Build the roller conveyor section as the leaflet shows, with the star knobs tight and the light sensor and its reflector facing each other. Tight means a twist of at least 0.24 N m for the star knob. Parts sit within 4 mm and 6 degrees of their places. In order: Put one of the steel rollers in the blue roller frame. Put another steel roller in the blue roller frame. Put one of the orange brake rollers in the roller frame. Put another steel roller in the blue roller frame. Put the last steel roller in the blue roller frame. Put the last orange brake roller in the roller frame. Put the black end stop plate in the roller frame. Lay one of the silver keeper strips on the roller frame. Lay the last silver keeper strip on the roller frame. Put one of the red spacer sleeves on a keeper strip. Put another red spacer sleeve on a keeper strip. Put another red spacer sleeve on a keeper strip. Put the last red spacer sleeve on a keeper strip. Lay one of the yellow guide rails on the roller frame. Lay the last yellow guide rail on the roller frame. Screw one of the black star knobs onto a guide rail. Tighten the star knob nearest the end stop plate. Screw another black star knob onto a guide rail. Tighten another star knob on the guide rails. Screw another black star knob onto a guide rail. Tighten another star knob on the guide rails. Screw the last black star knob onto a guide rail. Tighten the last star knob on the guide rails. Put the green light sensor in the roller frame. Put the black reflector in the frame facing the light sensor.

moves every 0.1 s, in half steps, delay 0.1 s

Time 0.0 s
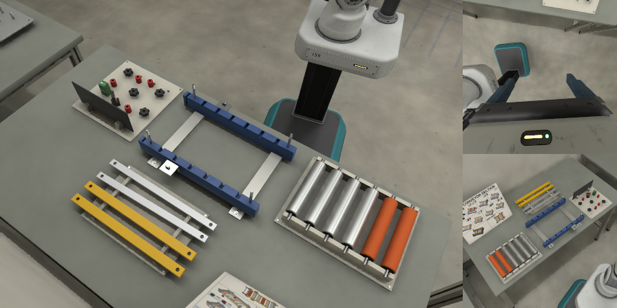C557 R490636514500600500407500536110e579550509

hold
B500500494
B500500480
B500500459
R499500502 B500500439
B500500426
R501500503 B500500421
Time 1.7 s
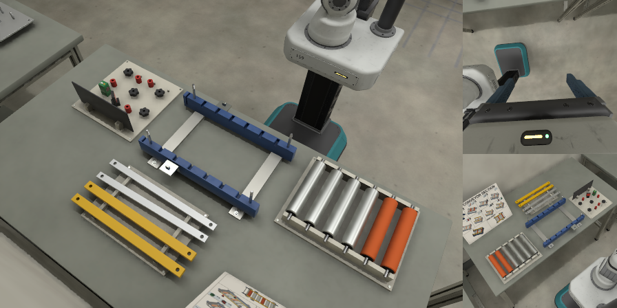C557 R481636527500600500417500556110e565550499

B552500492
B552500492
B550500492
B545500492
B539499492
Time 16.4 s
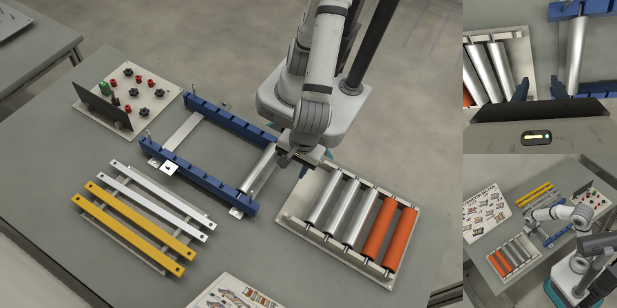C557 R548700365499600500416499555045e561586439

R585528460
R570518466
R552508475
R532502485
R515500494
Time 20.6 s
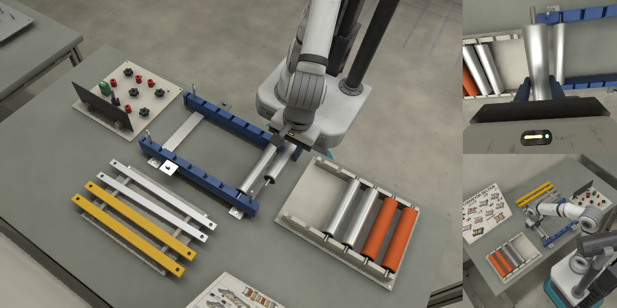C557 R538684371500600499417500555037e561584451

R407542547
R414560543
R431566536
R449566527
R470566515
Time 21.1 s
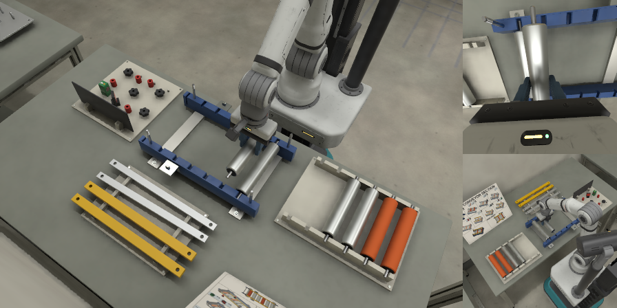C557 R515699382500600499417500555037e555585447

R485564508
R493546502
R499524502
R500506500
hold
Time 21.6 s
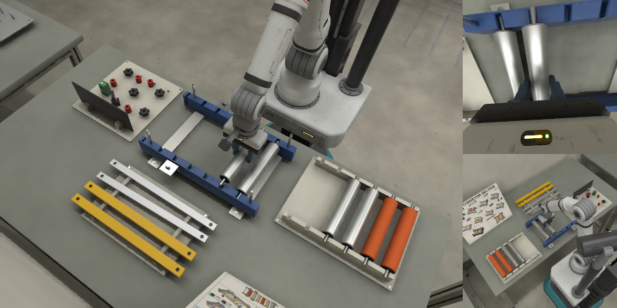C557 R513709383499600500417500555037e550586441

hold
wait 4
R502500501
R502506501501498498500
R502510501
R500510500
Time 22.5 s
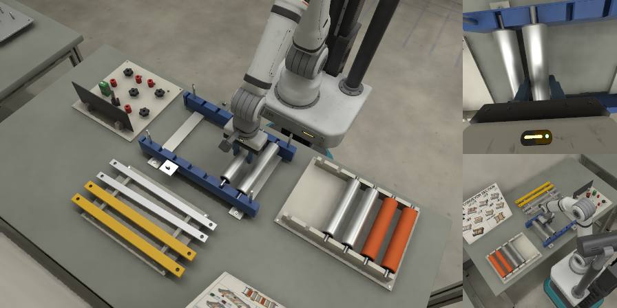C557 R513711383500600500416500555037e549587439

R499508502
R499508502
R500510500
R500510500
R500510500
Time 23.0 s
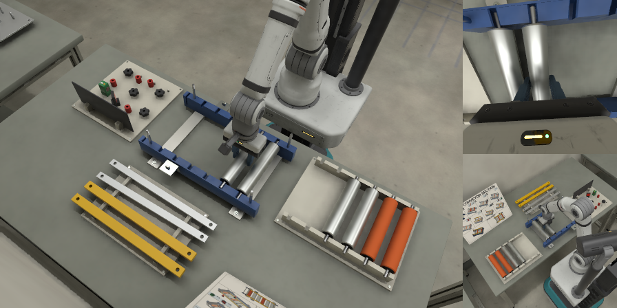C557 R513714383500600500416500555037e548588437

R500508500
R502506501
hold
hold
R500498500
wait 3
R500500500500500500510
R500500500500500500508
hold
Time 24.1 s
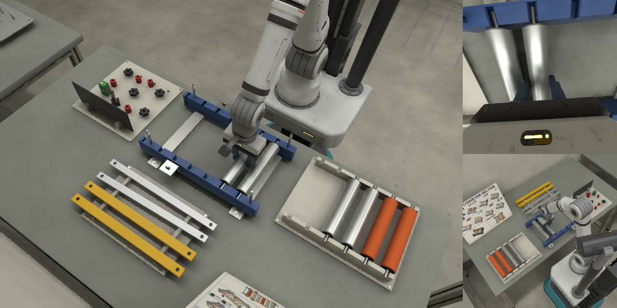C557 R513715383500600500416500555037e547588437

hold
R500498500
R502480501
R502456501
R509428497
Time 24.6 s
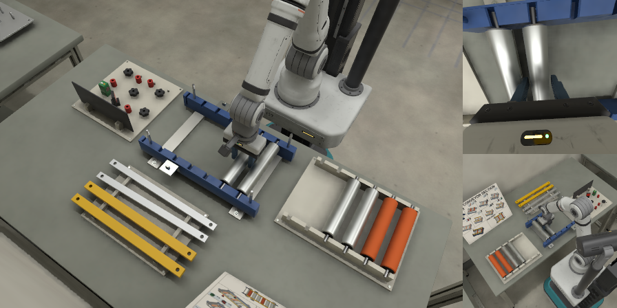C557 R513712383500600500416500555045e549587439

R523412489
R554424471
R583452452
R604490440
R612516436
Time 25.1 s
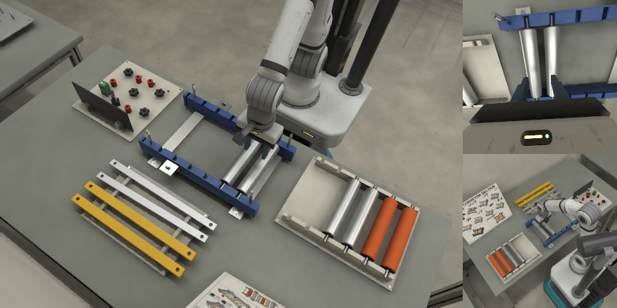C557 R527695376500600500416500555045e558585446

R614528434
R615530433
R617530433
R617530433
R617526433
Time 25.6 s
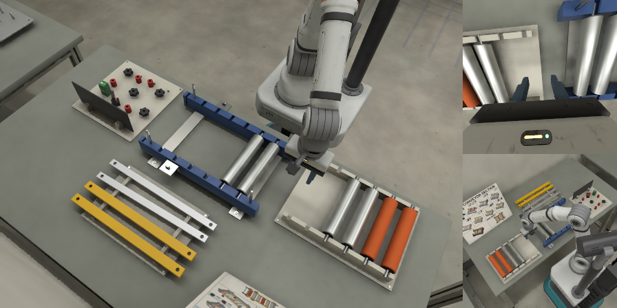C557 R554701360499600500416499555045e562587435

R615520433
R615512433
R616506435
R611502438
R604502441
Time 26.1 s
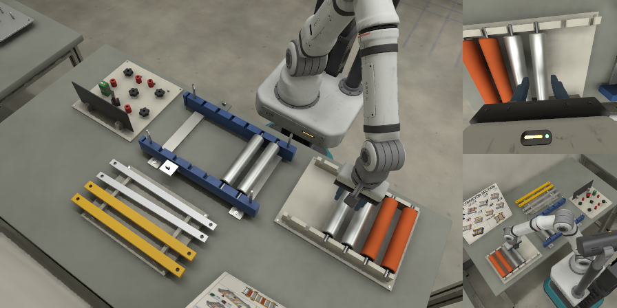C557 R585705343499600500416499555045e572593419

R583502452
R562502464
R537502478
R518502489
R508502496
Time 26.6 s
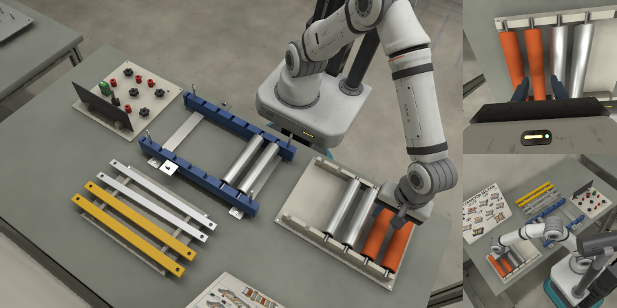C557 R604705333500600500416500555045e581600410

R503500499
hold
hold
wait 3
R498518499
R499538497
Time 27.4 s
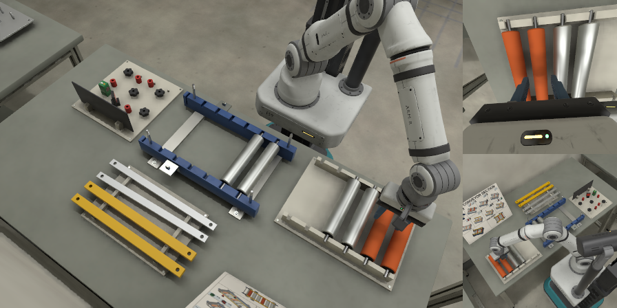C557 R605706332500600500416500555045e581600409

R499552497
R500554500
R500544500
R500530500
R500514500
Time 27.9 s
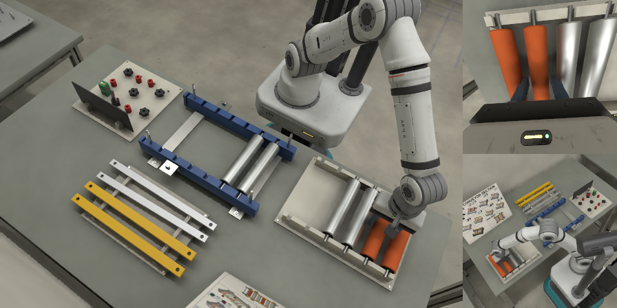C557 R605718332500600500416500555045e583604404

hold
hold
R500500500499500502482
hold
R500500500500500500500
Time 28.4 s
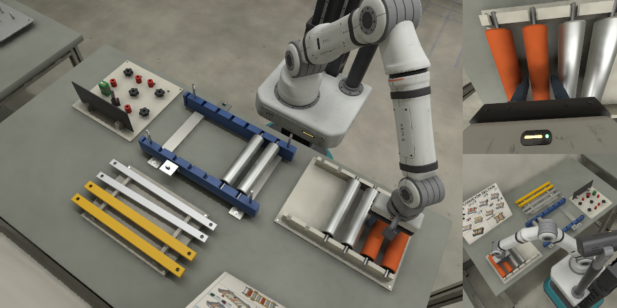C557 R605720332499600500416500555045e583605403

hold
hold
hold
hold
hold
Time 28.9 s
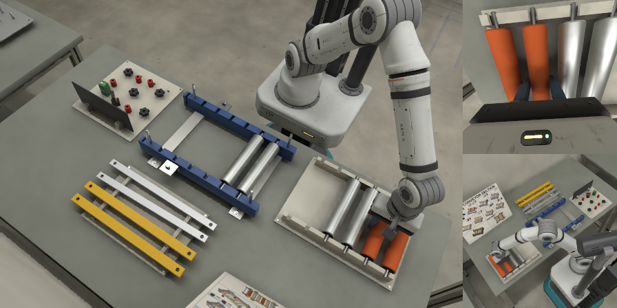C557 R605720332500600500416500555037e583605403

hold
hold
R499480502
R499462502
R500452500
R500452500
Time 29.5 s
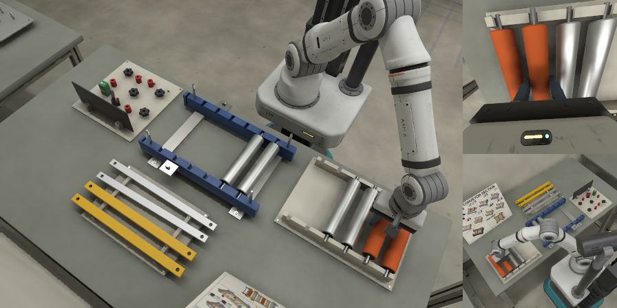C557 R605714332500600500416500555037e582603406

R492452506
R476452515
R443456534
R414458550
R395458562
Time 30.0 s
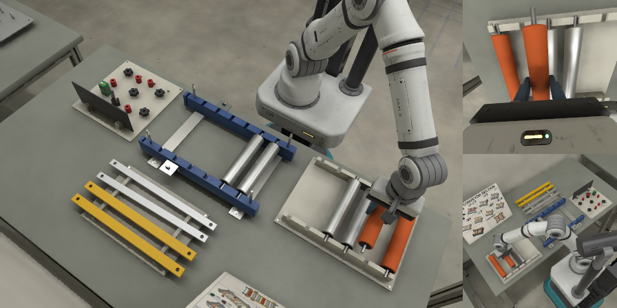C557 R594702338500600500416500555037e575595416

R390458567
R387460568
R385460567
R385458567
R385458567
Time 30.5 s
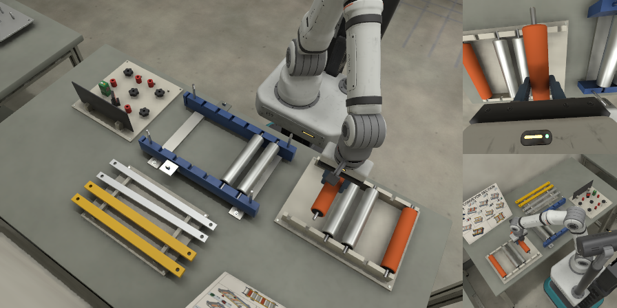C557 R564692355500600499416501555037e564586437

R387458568
R388462566
R386472566
R385486567
R385514567
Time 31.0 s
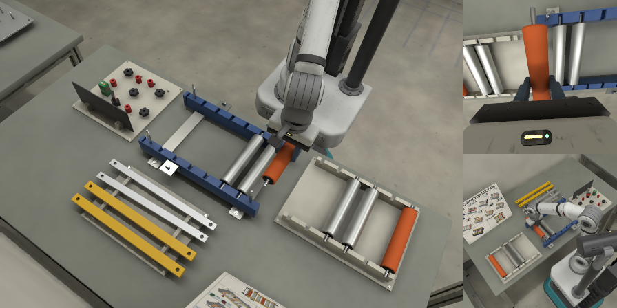C557 R533684372501600499416501555037e561584452

R386540566
R391554561
R399556557
R419556547
R440556535
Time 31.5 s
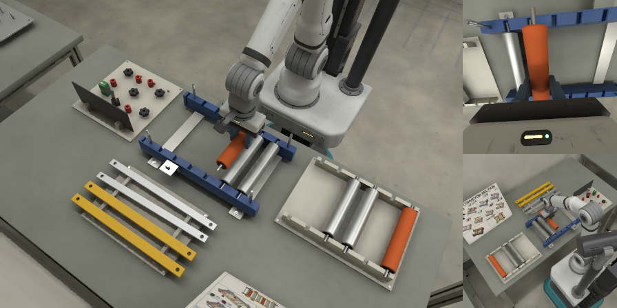C557 R507697388501600499416501555037e553585448

R464556520
R482552511
R494538504
R498520499
R500506500
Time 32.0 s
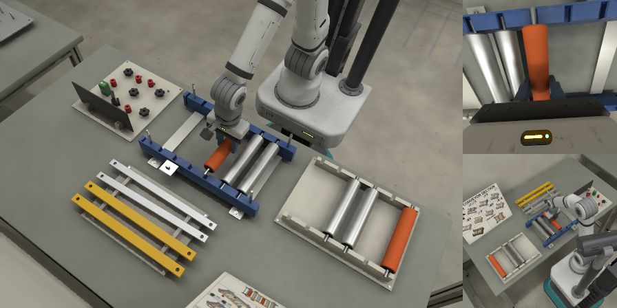C557 R502709391500600500416500555037e547587442

R500500500
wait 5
R500500500
R500506500
R500510500
R500510500
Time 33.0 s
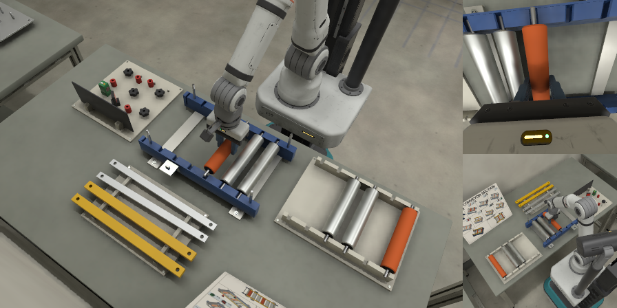C557 R502711390500600500416500555037e546587441

R500508500
R500508500
R500508500
R500508500
R500508500
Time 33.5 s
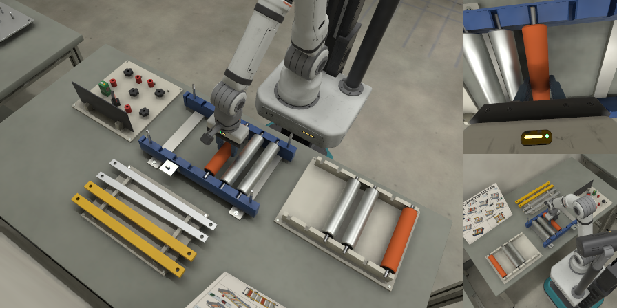C557 R502714390500600500416500555037e544588440

R500510500
R500508500
hold
hold
R500498500
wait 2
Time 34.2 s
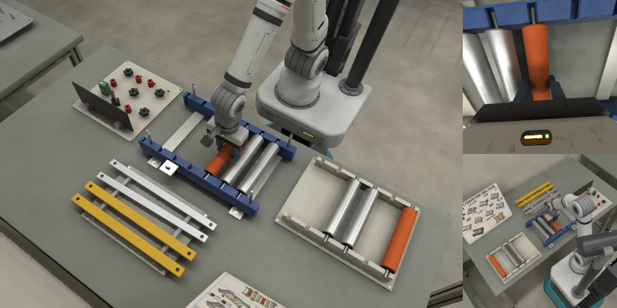C557 R502715390500600500416500555037e544588439

hold
R500500500500500500510
R500500500500500500508
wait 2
R500496500
R502478501
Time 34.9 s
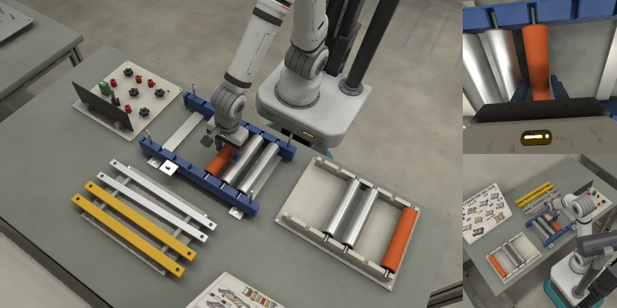C557 R501715390500600500416500555045e543588439

R504454501
R512426496
R525410487
R556424470
R585454452
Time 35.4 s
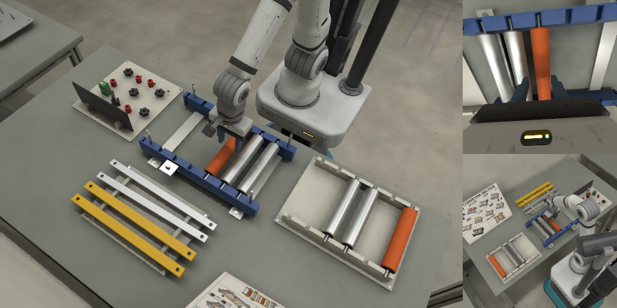C557 R505699388499600499416500555045e554585448

R606492440
R614518436
R616532435
R616534435
R618534436
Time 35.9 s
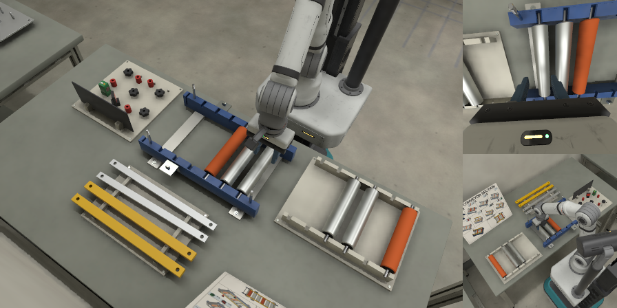C557 R534700373499600500416499555045e559585443

R619532434
R617524433
R616516435
R610510440
R603506443
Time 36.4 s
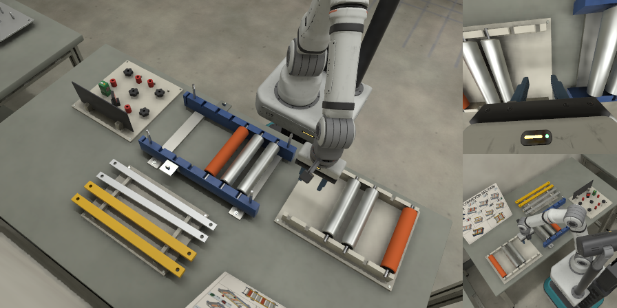C557 R562705358499600500416499555045e564588431

R583502454
R560502465
R536502480
R518502491
R508500496
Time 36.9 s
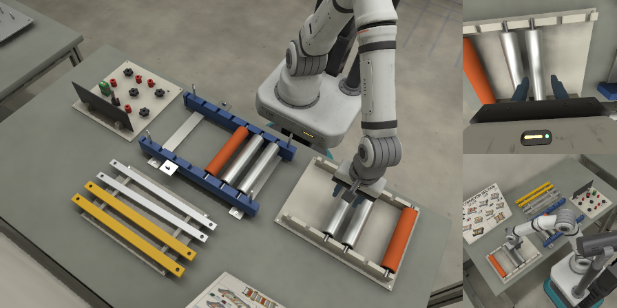C557 R582706347499600500416499555045e571592422

hold
R500500500
hold
hold
hold
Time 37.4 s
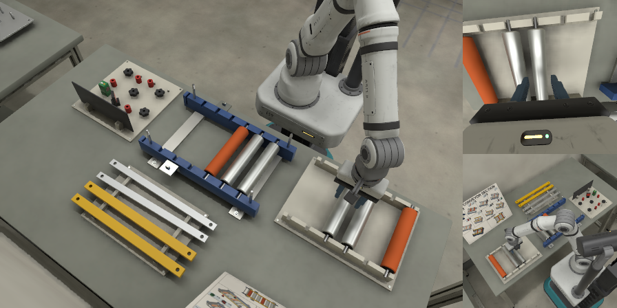C557 R582706347500600500416500555045e571592422

hold
R498518499
R498538499502502501500
R501552498
R501552498500500500500
R500542500
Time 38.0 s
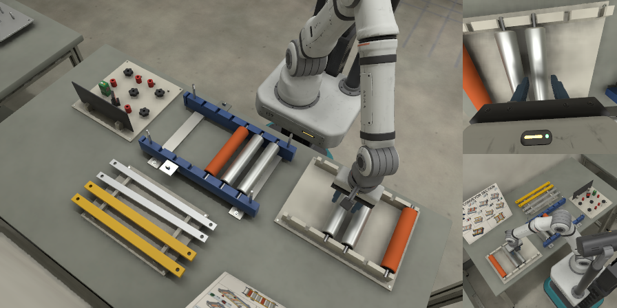C557 R582714347499600501417499555045e571594417

R499528502
R500512500
R500504500
R500500500
hold
R500498500500500500482
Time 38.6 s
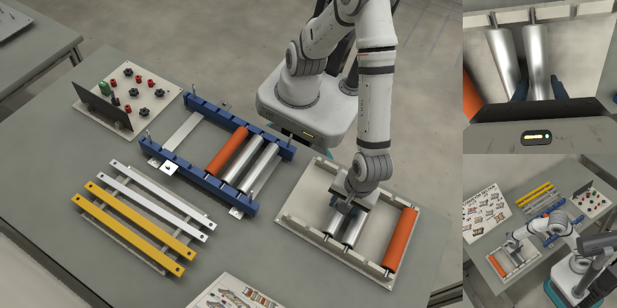C557 R582719347500600500417499555045e572596414

hold
R500500500
hold
hold
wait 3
R500478500
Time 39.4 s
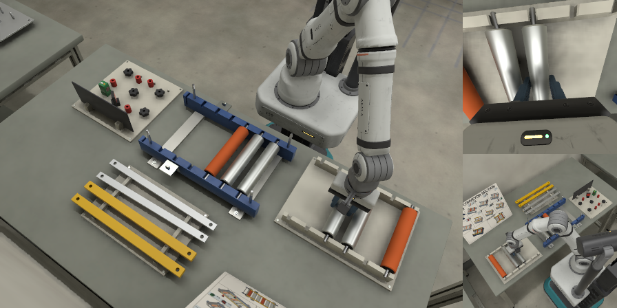C557 R582719347500600500417499555037e572596414

R499452502
R489426507
R474416515
R443420532
R414432550
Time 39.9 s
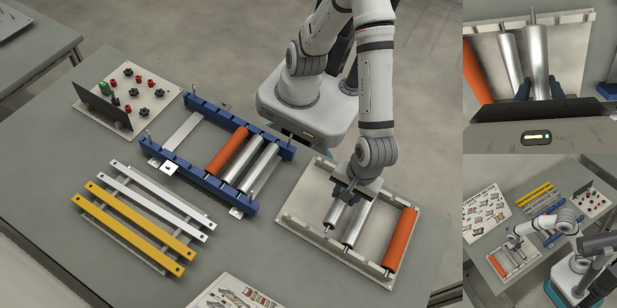C557 R576702350500600500417500555037e568590426

R395438562
R388438564
R386438566
R385442567
R385458567
